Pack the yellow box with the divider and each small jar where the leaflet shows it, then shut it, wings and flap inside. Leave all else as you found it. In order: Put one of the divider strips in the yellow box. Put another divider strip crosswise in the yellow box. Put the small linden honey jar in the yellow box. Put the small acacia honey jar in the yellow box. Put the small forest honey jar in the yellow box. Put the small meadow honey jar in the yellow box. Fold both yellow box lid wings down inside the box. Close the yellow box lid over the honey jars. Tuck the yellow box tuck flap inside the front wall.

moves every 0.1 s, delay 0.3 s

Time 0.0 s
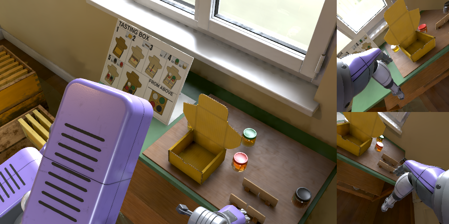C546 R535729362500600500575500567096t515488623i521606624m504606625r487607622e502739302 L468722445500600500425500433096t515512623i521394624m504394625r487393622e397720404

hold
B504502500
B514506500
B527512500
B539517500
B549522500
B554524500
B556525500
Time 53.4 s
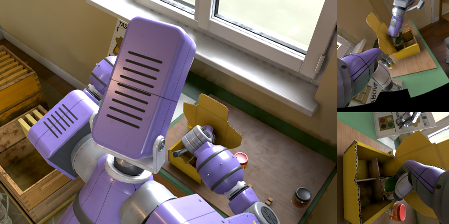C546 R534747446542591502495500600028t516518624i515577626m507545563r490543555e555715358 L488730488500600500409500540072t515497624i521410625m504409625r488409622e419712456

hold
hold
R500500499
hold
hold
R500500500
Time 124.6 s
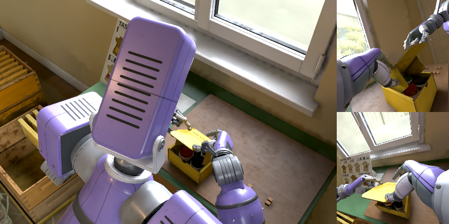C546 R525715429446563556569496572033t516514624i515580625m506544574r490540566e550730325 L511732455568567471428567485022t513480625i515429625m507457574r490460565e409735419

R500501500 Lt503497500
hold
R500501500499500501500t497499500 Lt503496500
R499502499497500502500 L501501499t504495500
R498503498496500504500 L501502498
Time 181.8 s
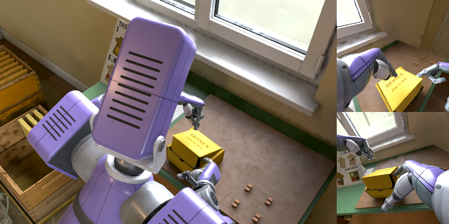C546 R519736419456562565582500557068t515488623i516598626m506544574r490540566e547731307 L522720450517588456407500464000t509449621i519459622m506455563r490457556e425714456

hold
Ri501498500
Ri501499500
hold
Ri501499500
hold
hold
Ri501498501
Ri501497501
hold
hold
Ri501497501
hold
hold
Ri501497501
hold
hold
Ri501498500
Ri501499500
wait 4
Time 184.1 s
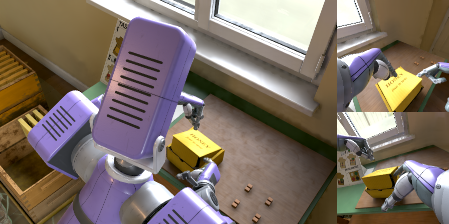C546 R519736419455562565582500557068t515488623i515598625m506544574r490540566e547731307 L522720450517588456407500464000t509449621i519459622m506455563r490457556e425714456

hold
hold
hold
hold
hold
hold
hold
Ri500498500
hold
hold
Ri501497501
hold
Ri501496501
Ri501496501
Ri501496501
Ri501496501
hold
Ri501495501
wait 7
R501500497 L490500505
R504500495 L480501510
R504500494i501499501e506493493 L473502512
R503500495i499509498 L472503511
R501502497500501500500i499512497 L474505509
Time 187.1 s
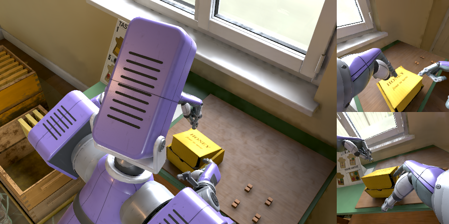C546 R519736418455562565582500557066t515488623i516593627m506544574r490540566e547730306 L518720452517588456407500463000t509449621i519459622m506455563r490457556e420713456

R499504497 L474510507
R496506496 L476518504
R495508496500501500500 L480526501
R495509496i500501500 L488529499
R494510495 L495530498
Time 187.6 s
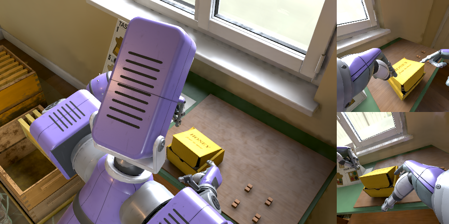C546 R519738416456562565583500556072t515488623i515605624m506544574r490540566e547729303 L504725457518588456407501464000t509449621i519459622m506455563r490457556e405709451

R494510494 L500528498
R495509495500501500500 L501524497e502511490
R497506497 L501515498
hold
hold
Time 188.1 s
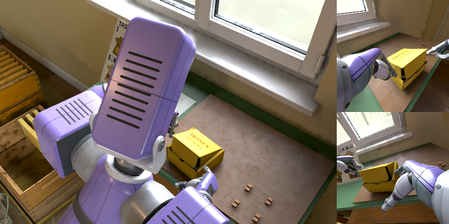C546 R517742414457562566583500555072t515488623i515606624m506544574r490540566e543731299 L501740456517588456407500464000t509449621i519459622m506455563r490457556e401714444

hold
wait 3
L500499500
hold
hold
hold
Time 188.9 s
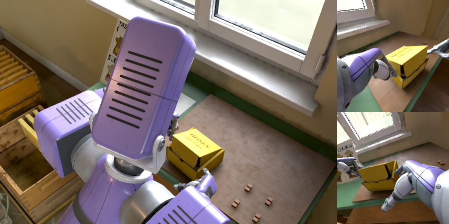C546 R516743413457562566584500555072t515488623i515606624m506544574r490540566e542731299 L501741456517588456407500464000t509449621i519459622m506455563r490457556e401715444

Rt505503501i500502499m500500501
Rt531520502i502510496m499499515r500499507
Rt556552490i506526485m497528546r499508534
Rt555579470i509535476m497581545r495550553
Rt522591454i509528478m499603516r493594532
Rt488571458m501580488r494596498
Rt477541475
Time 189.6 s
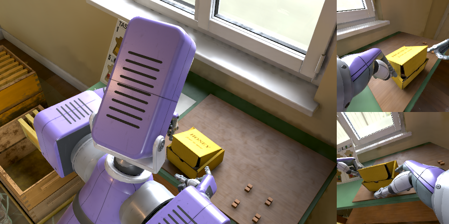C546 R516743413457562566584500555051t569532616i520626613m504568620r489548600e542731299 L501741456517588456407500464000t509449621i519459622m506455563r490457556e401715444

Rt486513493i501500500m500508494r499517489
Rt494499504i502497503m500481511r500495504
Rt493489513i503485512m500425514r503447521
Rt485483517i503476516m501396477r506405496
Rt478481515m501418443r507408456
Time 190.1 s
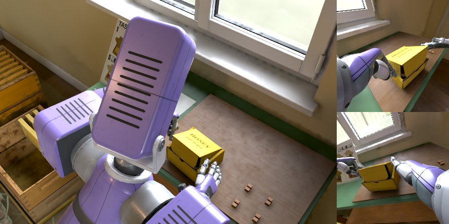C546 R516743413457562566584500555025t559601576i526638603m504644611r483640603e542731299 L501741456517588456407500464000t509449621i519459622m506455563r490457556e401715444

Rt481489505i501489506r507446441
Ri500498500
Rt497498500i500500499m500501493r499500487
Rt499498501i500500499m500500497r499501494
R499502501t500498500 L501501498
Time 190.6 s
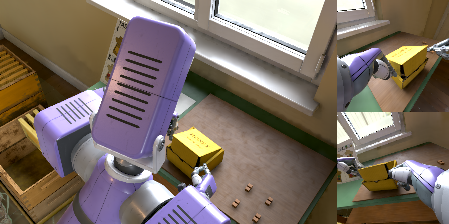C546 R516743413457562566584500555000t534582593i529610622m505540567r491536564e542731299 L501741456517588456407500464000t509449621i519459622m506455563r490457556e401715444

R497505503t499498501 L503503496
R496506504i501503498 L504503495
R496504504 L504502496
R497502504t500499500 L504501496
R497501504 L504501495
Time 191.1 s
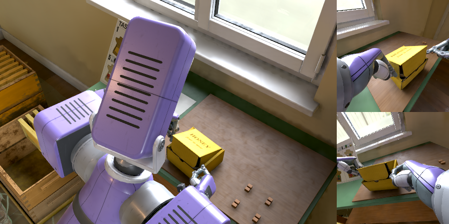C546 R515745414457562566584500555000t533579594i528606624m505540564r490537559e541732300 L502742454517588456407500464000t509449621i519459622m506455563r490457556e402716444

R497501504i501503498 L504500494
R497500503i502503497 L504499495
R497498503i504503497 L503497496
R498497503i504501497 L502496497i501507496
R498496502i504499498 L501495498
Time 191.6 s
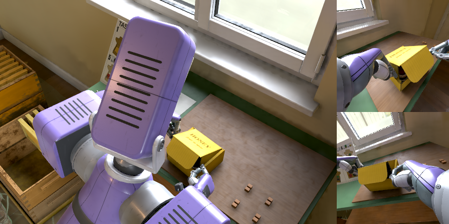C546 R515745415458562567585499553000t533578594i526610622m505540564r490537559e539733301 L503742453517589457407500464000t509449621i519461621m506455563r490457556e403716444

R498496501i504498498 L500496499
R499497501i504497499
Ri503496500
Ri502495502
hold
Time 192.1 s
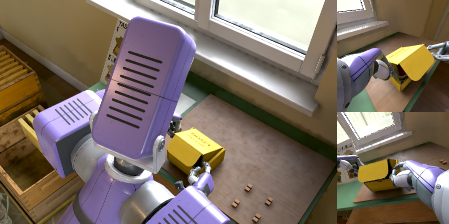C546 R515743416457562566584500554000t533578594i529614617m505540564r490537559e540733302 L504740453517588456407500464000t509449621i519461621m506455563r490457556e403716444

Ri501495503
hold
R499499501i500495503 L501499500
R500497501i500495503e506498503 L501497501
R501495501 L501495501
R501494501i499495503 L501494502
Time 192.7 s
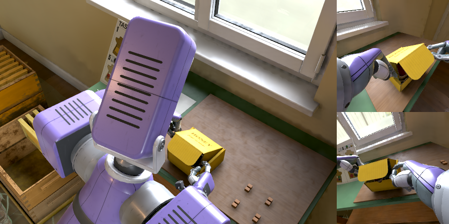C546 R515743416457562566584500554000t533578594i530611619m505540564r490537559e540733302 L504740453517588456407500464000t509449621i519461621m506455563r490457556e403716444

R501494502i499495502 L502494502
R502494502i499495503 L502494502
R502495502i499497502 L502495502
R502496502 L502496502
R502497501 L501497502
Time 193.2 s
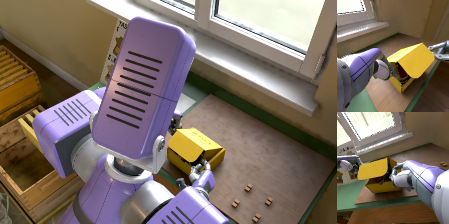C546 R515740416457561566584500555000t533578594i529607622m505540564r490537559e543732304 L504737454517588456407500464000t509449621i519461621m506455563r490457556e404715446

R503498498i501501500 L498497503
R504498495i501502499 L496498505
R504498493i501503499 L494499505
R504499494 L495499504
Ri500501499 L497500502
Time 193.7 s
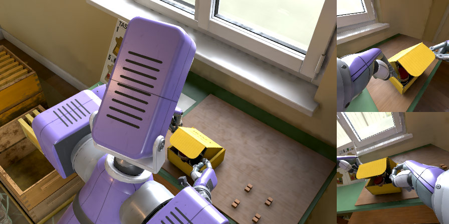C546 R517738416457561566584500555000t533578594i528607623m505540564r490537559e544731303 L504735455517588456407500464000t509449621i519460621m506455563r490457556e404714447

Ri500501499
hold
hold
R497504495
R493507491
R491509490
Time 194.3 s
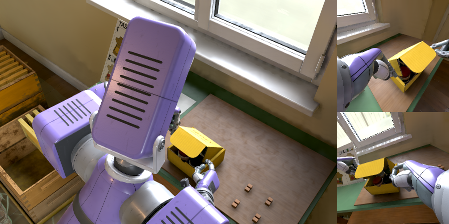C546 R518738414457562566584500555000t533578594i529610621m505540564r490537559e545730301 L503735456517588456407500464000t509449621i519460621m506455563r490457556e403713447

R490509493
R487509500500501500500
R484508507500502500500e484512509
R483506511
R485502515
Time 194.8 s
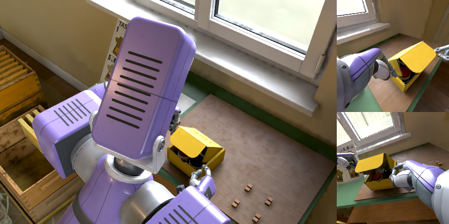C546 R514742411457562566584500555000t533578594i529610621m505540564r490537559e540732297 L503735456517588456407500464000t509449621i519460621m506455563r490457556e403713447

R487501517
R487501518
R487502518e490509521
R488503517
R489505516
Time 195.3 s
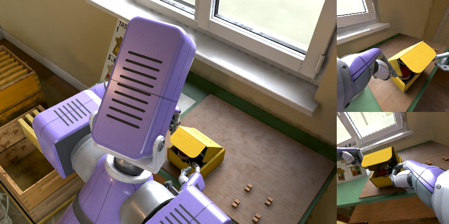C546 R506744418458562567585500553000t533578594i529610621m505540564r490537559e532738307 L503735456517588456407500464000t509449621i519460621m506455563r490457556e403713447

R489506515
R490508513
R491510511
R492512509e494503507
R493510507
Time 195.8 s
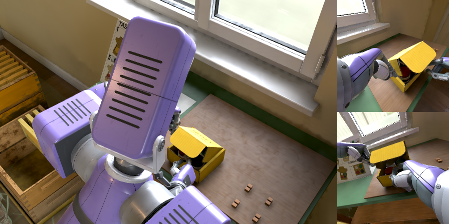C546 R500746427458562567585500553000t533578594i529610621m505540564r490537559e526742315 L503735456517588456407500464000t509449621i519460621m506455563r490457556e403713447

R497506505
R500503504
R502502504
R502501503i499500500 L500500500
R502501502
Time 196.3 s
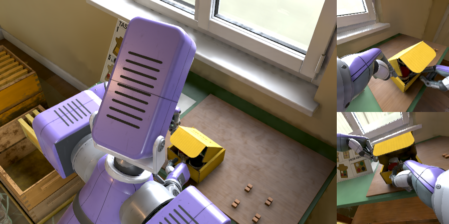C546 R497751430458561567585499553000t533578594i529610621m505540564r490537559e524743318 L503735456517588456407500464000t509449621i519460621m506455563r490457556e403713447

R502501502
hold
Ri499504499
R501500501
Ri499505499
